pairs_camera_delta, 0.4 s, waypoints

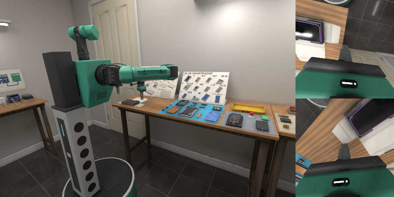R -54 -2 1378, 6 96 28, -45 -23 86, 0. L -312 -62 1538, 6 96 28, -81 -11 57, 0. Base. Camera 449, -7 -96 -28

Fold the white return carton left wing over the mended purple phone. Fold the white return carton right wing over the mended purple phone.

R: position x=+27 y=+23 z=-7 rotation rx=-1.5 ry=-16.6 rz=-5.0 grip=+1 | L: position x=+0 y=+49 z=-5 rotation rx=+0.0 ry=+0.0 rz=+0.0 grip=+1 | base forward=+0 left=+0 turn_left=+0.0
